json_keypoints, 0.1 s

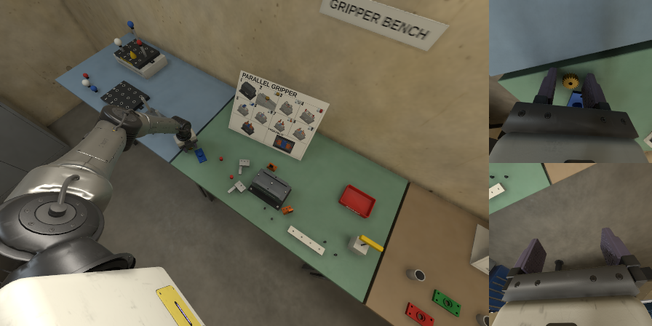R 368 -456 366, 0 0 -100, 0 -100 0, 94. L 375 611 15, 0 0 -100, 97 -26 0, 44. Base. Head 45 64. Camera 204 44 899, 31 31 -90, 71 -71 0
{"right": {"points": [367.8, -455.8, 486.4, 367.7, -398.7, 366.4, 367.8, -512.7, 366.4]}, "left": {"points": [375.1, 611.6, 135.2, 406.2, 603.1, 15.2, 344.2, 619.8, 15.2]}, "base": [0.0, 0.0, 0.000], "head": [0.784, 1.119]}

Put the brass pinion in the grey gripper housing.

{"left": {"points": [374.9, 611.4, 135.6, 390.0, 607.3, 15.6, 359.9, 615.5, 15.6]}, "base": [0.0, 0.0, -0.001]}
